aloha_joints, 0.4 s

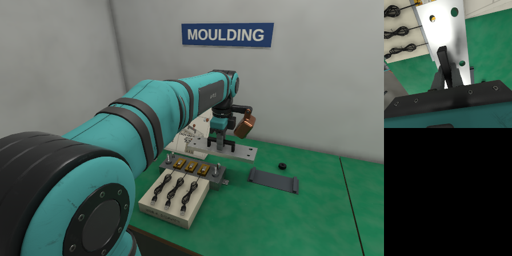R joints 19 -12 112 0 80 90, 504 -158 957, 0 0 -100, 94 -34 0, 16. Base. Camera -141 -118 1382, 87 8 -48, 8 -100 -3
[0.340, -0.209, 1.952, -0.005, 1.397, 1.577, 0.14, 0.000, 0.000, 0.000]

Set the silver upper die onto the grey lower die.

[0.207, -0.230, 1.965, -0.002, 1.404, 1.708, 0.00, 0.000, 0.000, 0.000]
